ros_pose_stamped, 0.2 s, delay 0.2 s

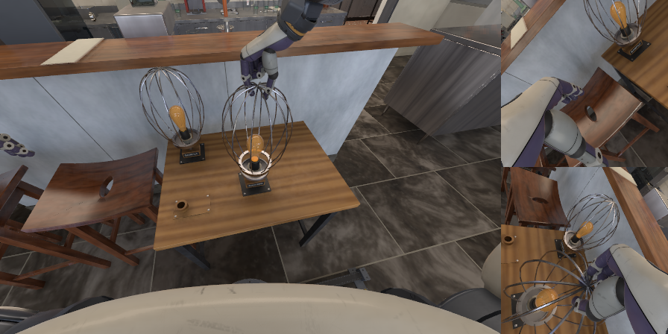R 528 -28 401, 0 -1 -100, 49 87 0, 12, tips 14 26 124, 16 61 125, 6 45 63, -10 42 56, -22 42 51. L 338 495 336, 0 0 -100, -100 0 0, 96, tips 15 12 123, 21 -106 124, 4 -106 125, -13 -107 122, -28 -104 102. Base. Head -1 51. Camera 127 -2 604, 63 -1 -78, -2 -100 0
right_pose: {position: {x: 0.5282, y: -0.0276, z: 0.4006}, orientation: {x: 0.251, y: 0.968, z: -0.002, w: 0.002}}
right_gripper: {position: 0.0118}
right_thumb: {thumb_x: 0.0142, thumb_y: 0.0259, thumb_z: 0.1243}
right_index: {index_x: 0.0163, index_y: 0.0608, index_z: 0.1249}
right_middle: {middle_x: 0.0065, middle_y: 0.0446, middle_z: 0.0628}
right_ring: {ring_x: -0.0104, ring_y: 0.0420, ring_z: 0.0561}
right_little: {little_x: -0.0220, little_y: 0.0419, little_z: 0.0509}
left_pose: {position: {x: 0.3381, y: 0.4946, z: 0.3363}, orientation: {x: 0.707, y: -0.707, z: 0.000, w: 0.000}}
left_gripper: {position: 0.0960}
left_thumb: {thumb_x: 0.0150, thumb_y: 0.0120, thumb_z: 0.1231}
left_index: {index_x: 0.0211, index_y: -0.1056, index_z: 0.1242}
left_middle: {middle_x: 0.0040, middle_y: -0.1062, middle_z: 0.1253}
left_ring: {ring_x: -0.0126, ring_y: -0.1069, ring_z: 0.1215}
left_little: {little_x: -0.0282, little_y: -0.1044, little_z: 0.1022}
base: {forward: 0.0000, left: 0.0000, turn_left: 0.000}
head: {pan: -0.022, tilt: 0.891}

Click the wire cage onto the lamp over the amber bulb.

right_pose: {position: {x: 0.5275, y: -0.0284, z: 0.3971}, orientation: {x: 0.251, y: 0.968, z: -0.002, w: 0.002}}
right_gripper: {position: 0.0000}
right_thumb: {thumb_x: 0.0175, thumb_y: 0.0479, thumb_z: 0.1181}
right_index: {index_x: 0.0194, index_y: 0.0404, index_z: 0.1182}
right_middle: {middle_x: 0.0064, middle_y: 0.0446, middle_z: 0.0634}
right_ring: {ring_x: -0.0106, ring_y: 0.0422, ring_z: 0.0559}
right_little: {little_x: -0.0216, little_y: 0.0417, little_z: 0.0514}
left_pose: {position: {x: 0.3376, y: 0.4945, z: 0.3365}, orientation: {x: 0.707, y: -0.707, z: 0.000, w: 0.000}}
base: {forward: 0.0000, left: 0.0002, turn_left: 0.000}
